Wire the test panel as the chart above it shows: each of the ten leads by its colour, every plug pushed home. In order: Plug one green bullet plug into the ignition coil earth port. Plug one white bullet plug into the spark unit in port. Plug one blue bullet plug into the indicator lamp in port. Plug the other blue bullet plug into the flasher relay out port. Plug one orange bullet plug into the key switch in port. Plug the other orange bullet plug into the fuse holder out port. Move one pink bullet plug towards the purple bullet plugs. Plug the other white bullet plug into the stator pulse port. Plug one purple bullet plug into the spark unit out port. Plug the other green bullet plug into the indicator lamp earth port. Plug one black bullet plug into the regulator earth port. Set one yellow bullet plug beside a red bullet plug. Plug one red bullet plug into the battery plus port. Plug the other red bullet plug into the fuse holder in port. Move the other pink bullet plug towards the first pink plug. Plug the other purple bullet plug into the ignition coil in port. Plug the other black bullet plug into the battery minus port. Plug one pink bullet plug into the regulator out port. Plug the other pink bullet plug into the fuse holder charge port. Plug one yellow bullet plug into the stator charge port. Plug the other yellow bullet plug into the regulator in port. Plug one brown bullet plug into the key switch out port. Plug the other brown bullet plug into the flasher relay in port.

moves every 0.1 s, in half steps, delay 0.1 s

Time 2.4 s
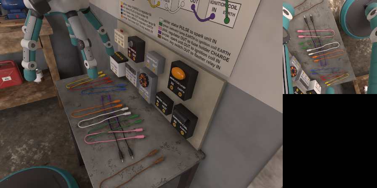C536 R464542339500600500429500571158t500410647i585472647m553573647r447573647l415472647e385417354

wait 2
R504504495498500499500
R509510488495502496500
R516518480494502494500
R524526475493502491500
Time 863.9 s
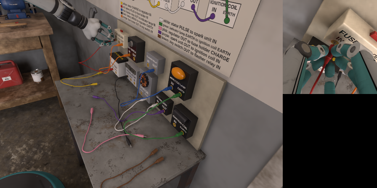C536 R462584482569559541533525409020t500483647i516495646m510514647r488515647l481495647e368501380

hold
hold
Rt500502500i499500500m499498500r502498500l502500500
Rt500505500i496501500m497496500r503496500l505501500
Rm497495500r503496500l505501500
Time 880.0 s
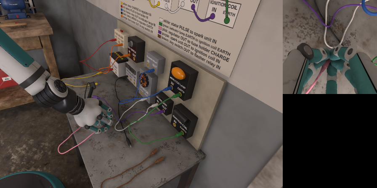C536 R473625372550579536543514411008t500489644i509496643m505508643r495514646l488492645e376498349

R486500516501470503500
R486502516499470502500
R486504516499470502500
R488504515499470502500
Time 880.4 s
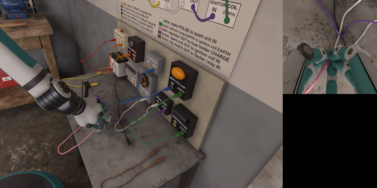C536 R469626376539579546562514423008t500489644i509496643m505508643r495514646l488492645e378499348

R493506514499470504500
R496508516499470504500
R496508518499470504500
R496508518499472504500
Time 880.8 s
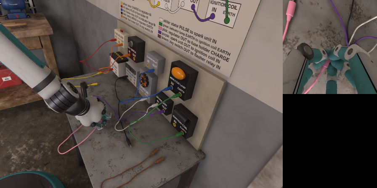C536 R467627380526581553578515439008t500489644i509496643m505508643r495514646l488492645e383501348

R498506518499472504500
R498506518499470504500
R496510518497472503500
R496516516497480503500
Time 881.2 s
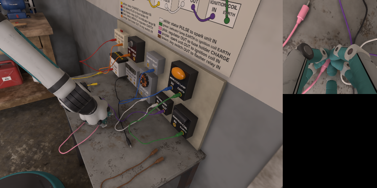C536 R466629384511582556589517458008t500489644i509496643m505508643r495514646l488492645e389504349

R498522512499488502500
R500520506500494500500
R499516504
hold
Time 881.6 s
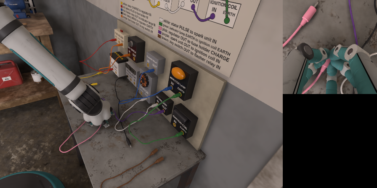C536 R466634387504583556593518468008t500489644i509496643m505508643r495514646l488492645e395507350

R498502499500500500500
hold
hold
hold
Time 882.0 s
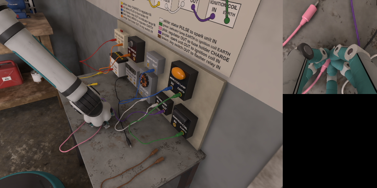C536 R466635387504583556593518468008t500489644i509496643m505508643r495514646l488492645e395507350

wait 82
R498496499i495502497m497496498r503490495l508506495
R498494499t500500499i499501500m500499500r500494497l504505498
R498492499t500493501i508498502m505507502r495501500l495502500
R498490499t500494502i507498503m504506503r496501501l496502501
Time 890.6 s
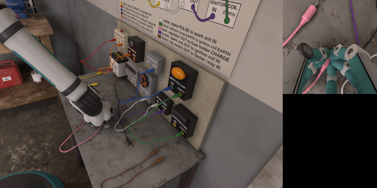C536 R466634387504583556593518468010t500487644i510496644m506508644r494514646l488492646e395507350

R498486499t500493502i509498502m505508503r493503501l492501501
R498482499t500496501i505499501m503504501r494501500l494502500
R498478499t500495501i506498501m504505501r493503500l492501500
R497474501500498500500t500496500m503504500r494503499l493500500
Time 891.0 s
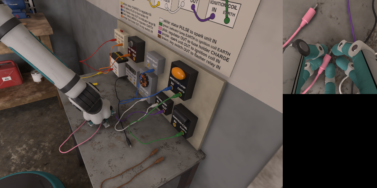C536 R466631387504583556593518467025t500480646i519494646m511516646r487518647l480493647e393506350

R496478511500486500500t500497500i503499500
R493482521498476499500r500501500l500499500
R491486526498470499500t500498500i502499500m502502500r502501501l501499500
R489486526498468499500
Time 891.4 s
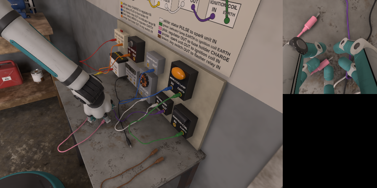C536 R465627391497583555596517479033t500476646i522493647m514519646r483520646l475493647e392505351

R489486526498468499500m501501500r501500500
R491484526500470500500i501500500
R490484528500470500500
R490484528498470499500
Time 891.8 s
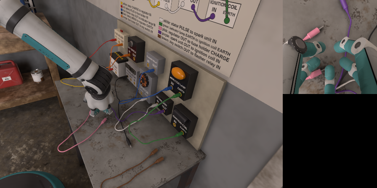C536 R462624396485584552599517502035t500475646i524492647m515520646r485520647l475492647e394506354

R488484528498470499500
R488486528498470499500
R487492531500468500500
R486498533500468500500
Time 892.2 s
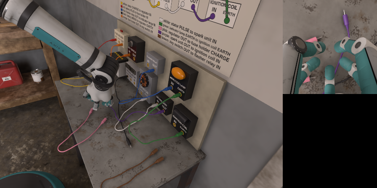C536 R460621403474585546595516525035t500475646i524492647m515520646r485520647l475492647e395508358

R483504534499470497500
R483504536499470497500
R481504536499470497500
R483506536498470499500
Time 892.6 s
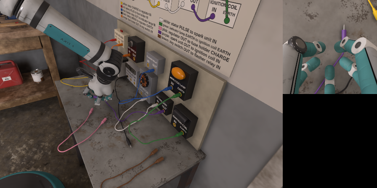C536 R456622411465586537587516547035t500475646i524492647m515520646r485520647l475492647e398510363

R483506536498470499500
R483508536499470497500
R481508536501470498500
R481506536501470498500
